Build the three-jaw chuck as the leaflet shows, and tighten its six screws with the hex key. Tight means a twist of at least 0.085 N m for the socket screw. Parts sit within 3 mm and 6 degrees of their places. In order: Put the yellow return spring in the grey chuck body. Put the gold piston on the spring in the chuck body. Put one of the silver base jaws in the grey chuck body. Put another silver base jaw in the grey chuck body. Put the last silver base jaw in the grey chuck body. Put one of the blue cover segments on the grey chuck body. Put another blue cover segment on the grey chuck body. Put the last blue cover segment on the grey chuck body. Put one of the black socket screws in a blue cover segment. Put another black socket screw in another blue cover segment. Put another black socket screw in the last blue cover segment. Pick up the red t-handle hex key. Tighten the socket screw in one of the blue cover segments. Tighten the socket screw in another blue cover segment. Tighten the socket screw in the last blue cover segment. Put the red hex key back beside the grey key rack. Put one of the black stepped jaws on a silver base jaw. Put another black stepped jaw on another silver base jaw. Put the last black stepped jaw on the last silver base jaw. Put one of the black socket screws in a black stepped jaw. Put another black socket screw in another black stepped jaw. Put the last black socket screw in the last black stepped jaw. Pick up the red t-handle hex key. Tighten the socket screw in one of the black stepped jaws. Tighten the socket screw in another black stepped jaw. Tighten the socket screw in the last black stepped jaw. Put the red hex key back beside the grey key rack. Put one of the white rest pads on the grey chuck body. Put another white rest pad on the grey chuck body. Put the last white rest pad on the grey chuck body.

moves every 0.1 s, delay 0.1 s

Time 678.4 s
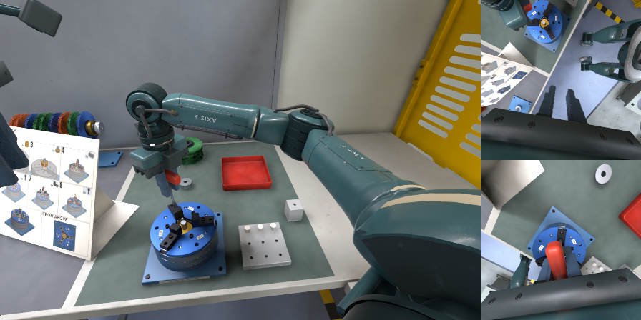C534 R456590348502600498566500575018e528547343 L436535297500600500537500407022e399490232 E463534

R499501500500560500500
R499501500500561500500
R499501501500561500500
R499501501500558500500
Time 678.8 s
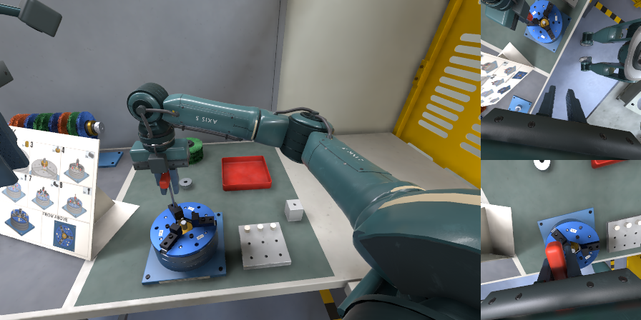C534 R455590348501600498600499499018e528549343 L436535297500600500537500407022e399490232 E463534

R499501500500543500500
R500501500501527500500
R500501500501520500500
R500501501500519501500
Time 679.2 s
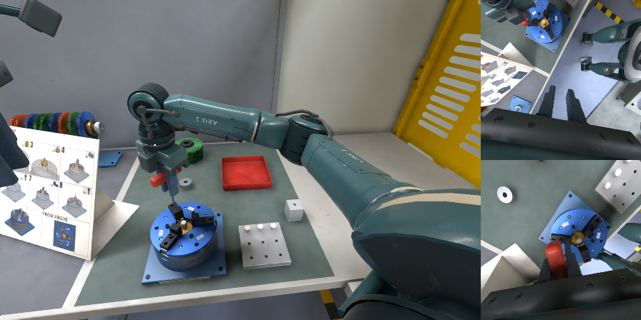C534 R455590348501600499577499437018e528550343 L436535297500600500537500407022e399490232 E463534

R500501501500519500500
R499501501500518500500
R499501500500518500500
R500501500500518500500
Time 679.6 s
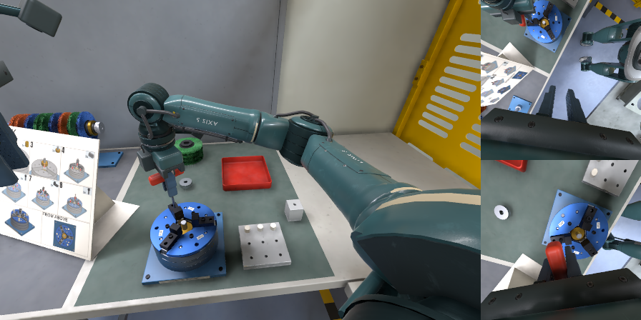C534 R455590348500600499558499418018e528550343 L436535297500600500537500407022e399490232 E463534

R500501500500514500500
R500501501500509500500
R500501501500507500500
R500501501500507501500
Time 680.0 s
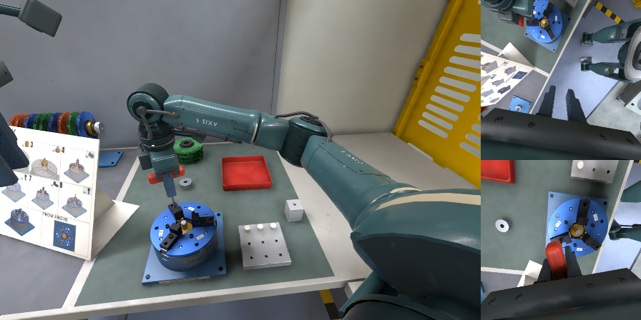C534 R455590348500600499543499410018e528550343 L436535297500600500537500407022e399490232 E463534

R500501500500507501500
R500501500500506500500
R499501500500506500500
R500500500500500500500
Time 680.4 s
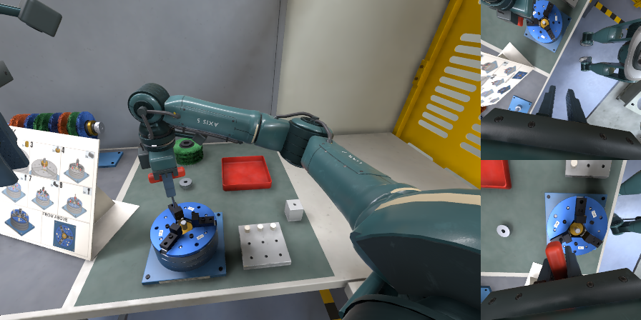C534 R455590348500600500534500406018e528551342 L436535297500600500537500407022e399490232 E463534

hold
hold
hold
hold
R500500500500496500500
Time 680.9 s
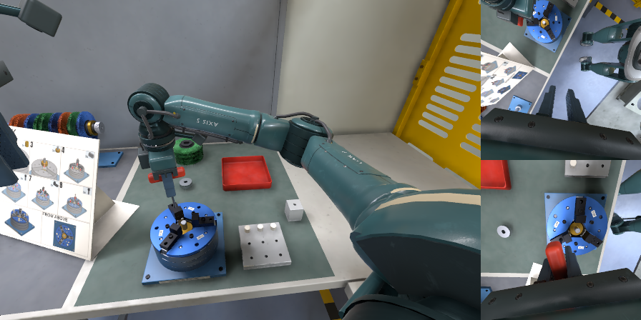C534 R455590348500600500535500406018e528551342 L436535297500600500537500407022e399490232 E463534

R500499500500492500500
R500493500
R503486501500497500500e502487502
R515486503500492500500e515483504
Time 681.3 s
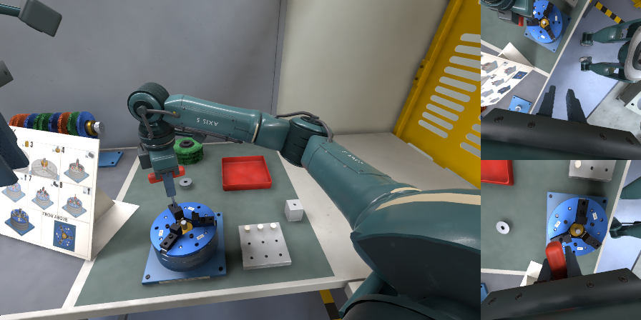C534 R456588348500600500542500409018e529548343 L436535297500600500537500407022e399490231 E463534

R531491505500485500500
R546498508500479500500
R555502510500475500500
R559506510500473500500
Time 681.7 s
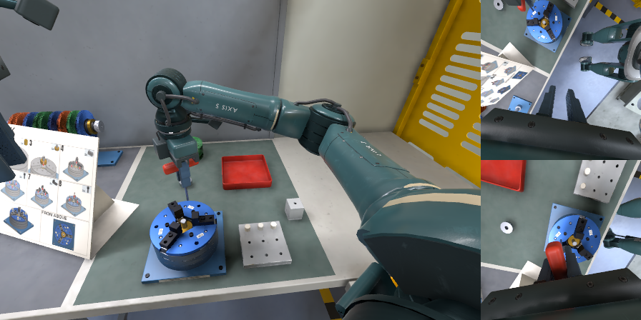C534 R467583350500600500558500419018e540545344 L436534297500600500537500407022e400490231 E463534

R560507510500473499500
R559507510500473499500
R558506510500472499500
R559507510500472500500
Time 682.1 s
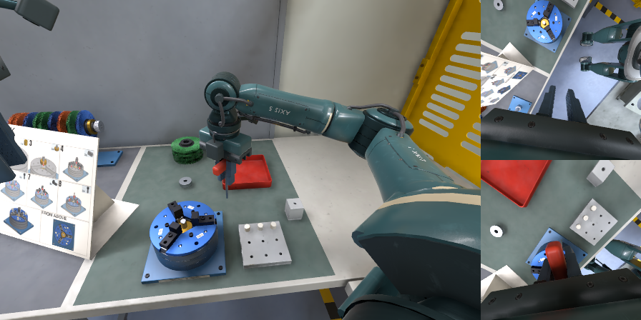C534 R492586354500600500585500447018e564546340 L436534297500600500537500407022e399490231 E463534

R557507510500473500500e549492474
R558508511500474500500e545488472
R557508511500475499500e541489470
R554509509500477499500
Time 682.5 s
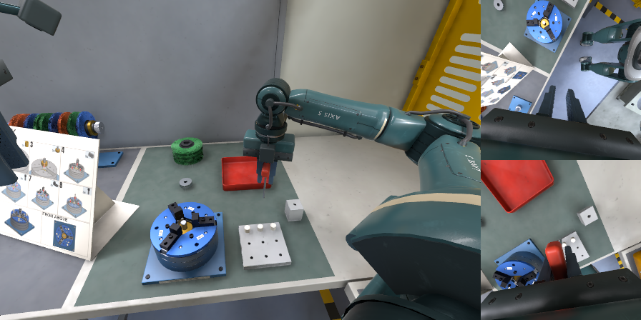C534 R517590359500600499599500484018e585544329 L436535297500600500536500407022e399490231 E463534

R547510508500481500500
R533513506500488500500
R517514503500494500500
R506510502
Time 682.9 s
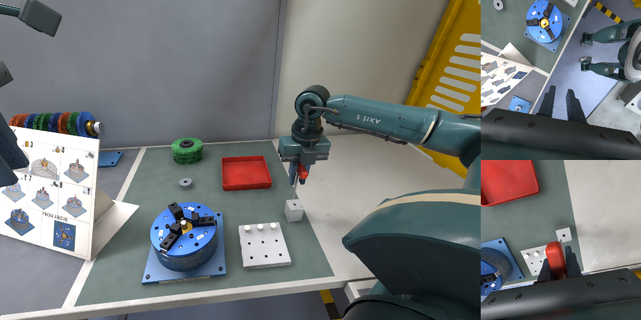C534 R536595362500600499599500510018e597540318 L436535297500600500537500407022e399490232 E463534

R502504501
hold
hold
hold
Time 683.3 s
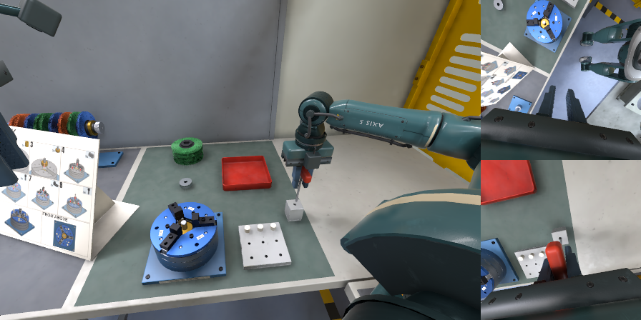C534 R538597362500600499599500513018e598540317 L436535297500600500537500407022e399490232 E463534

R499502500
R499504500500500499500
R499505500
R499506500
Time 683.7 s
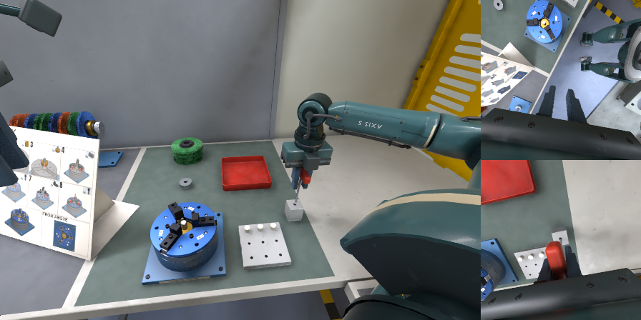C534 R538598362501600499599499513018e598540318 L436535297500600500537500407022e399490232 E463534

R499506500
R500505500
R500505500
R500505500
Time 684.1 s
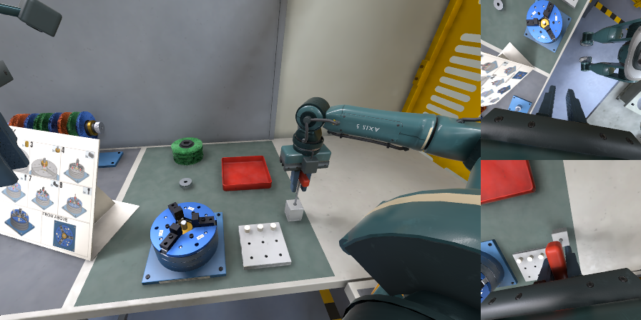C534 R537601362501600499599499513018e597541318 L436535297500600500537500407022e399490231 E463534

R500505500
R500505500
R500503500
R500501500
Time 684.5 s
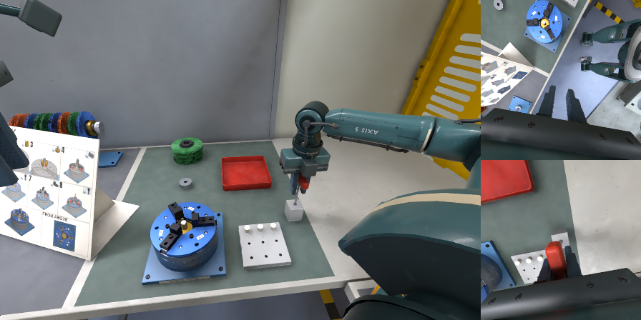C534 R537603362501600499599499513018e597541318 L436535297500600500537500407022e399490231 E463534

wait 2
R500504500500501500500
R500509500
R500512500
R500513500
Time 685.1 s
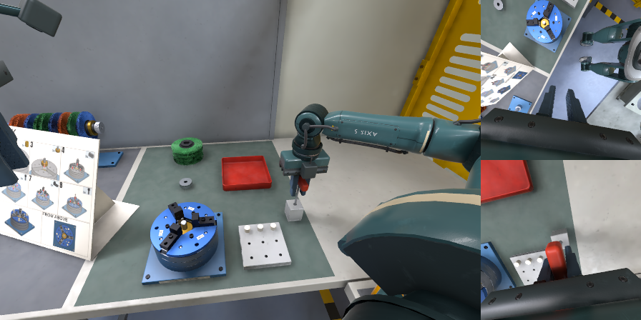C534 R538605362501600499599499512018e597541318 L436535297500600500537500407022e399490232 E463534

R500513500
R500511500
R500509500
R500507500
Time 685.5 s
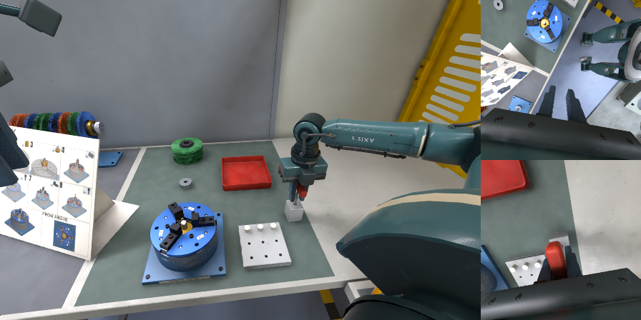C534 R538610362501600499599499512018e597542319 L436535297500600500537500407022e399490231 E463534

R500504500
hold
hold
R500502500500500500517
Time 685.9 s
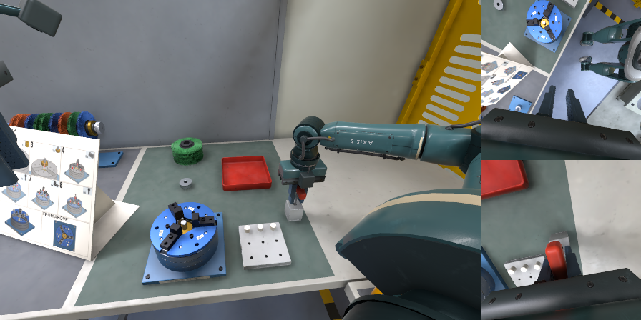C534 R538612362501600499599499512018e596542319 L436535297500600500537500407022e399490232 E463534

hold
hold
hold
hold
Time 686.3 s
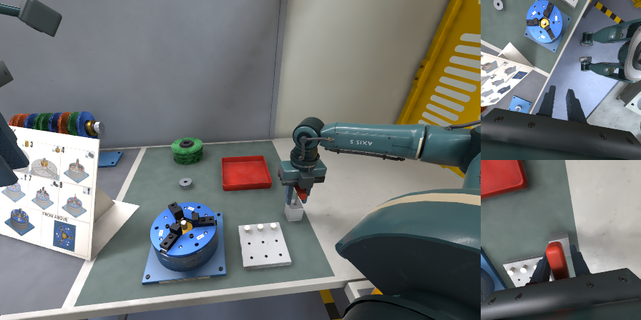C534 R538612362501600499599499512035e596542319 L436535297500600500537500407022e399490231 E463534

hold
R500498500
R500488500
R500477500
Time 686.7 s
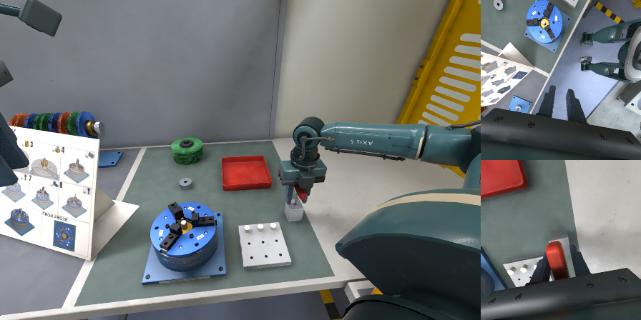C534 R538610362501600499599499512035e597542319 L436535297500600500537500407022e399490231 E463534

R501469500
R501467499
R501465500
R498467499
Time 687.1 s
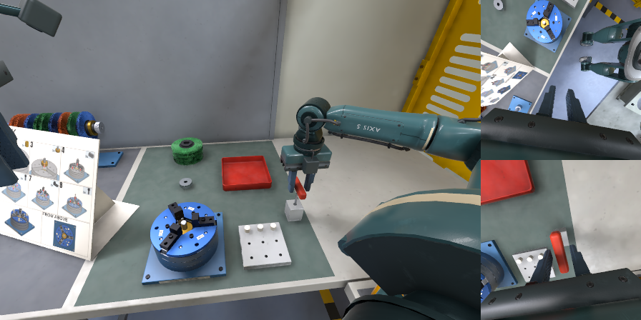C534 R538599362501600499599499512035e597541318 L436535297500600500537500407022e399490232 E463534

R487478493
R473492486
R460507480
R454518476
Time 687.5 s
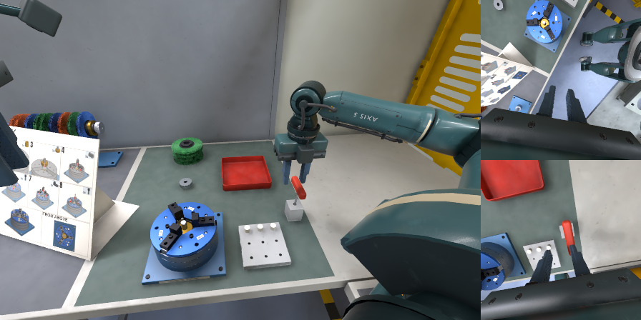C534 R528592357501600499599499512035e593542322 L436535297500600500537500407022e399490232 E463534

R454529476
R457535478
R464536482
R469534484e477515513
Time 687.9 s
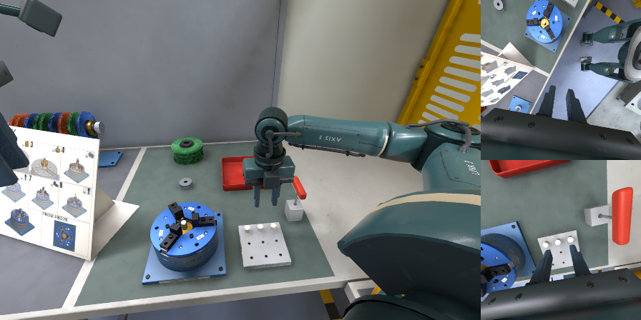C534 R511604349501600499599499512035e585547329 L436535297500600500537500407022e399490232 E463534

R478527489e483510509
R486518493
R493510497
hold
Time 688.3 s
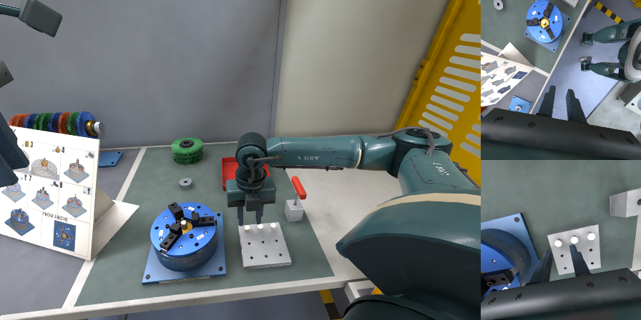C534 R503614344501600499599499512035e576553333 L436535297500600500537500407022e399490231 E463534

hold
hold
hold
R499509503500500500491
R498517506
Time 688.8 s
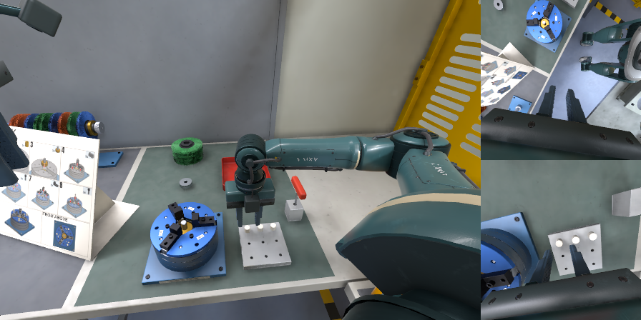C534 R503615345501600499599499512032e576553333 L436535297500600500537500407022e399490232 E463534

R498520505
R499516502501500500500
R500509500
hold
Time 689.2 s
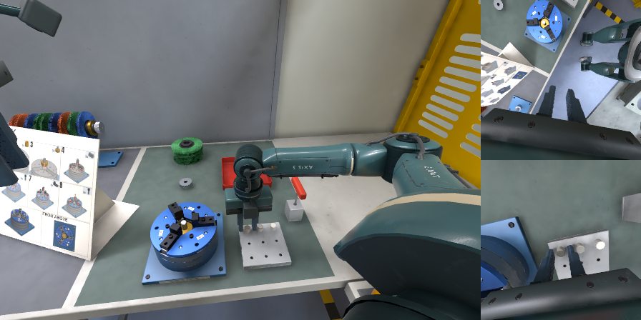C534 R503622346501600500599499512026e575555334 L436535297500600500537500407022e399490231 E463534

R500500500
hold
R500500500500500500475
hold
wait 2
